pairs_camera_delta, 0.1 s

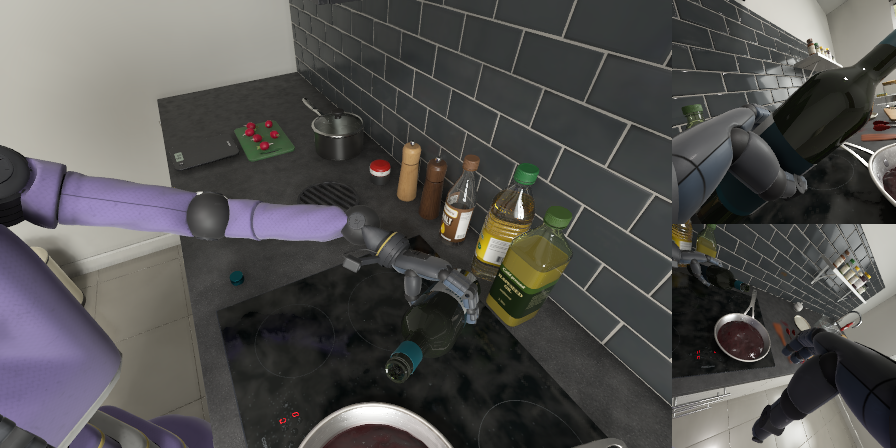R -255 156 245, 4 74 68, 94 21 -28, 83, tips 17 -11 104, 26 92 107, 7 92 107. L 169 144 541, 32 95 -1, -79 28 55, 60, tips 17 -8 105, 26 -83 106, 7 -83 106. Camera 629, -4 -74 -68

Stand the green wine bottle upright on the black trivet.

R: position x=+0 y=+0 z=+0 rotation rx=+0.0 ry=+0.1 rz=-0.1 | L: position x=-17 y=-36 z=+25 rotation rx=-7.2 ry=-4.8 rz=+2.2 grip=-15 thumb thumb_x=+3 thumb_y=-43 thumb_z=-13 index index_x=+0 index_y=+32 index_z=-5 middle middle_x=+0 middle_y=+18 middle_z=-1
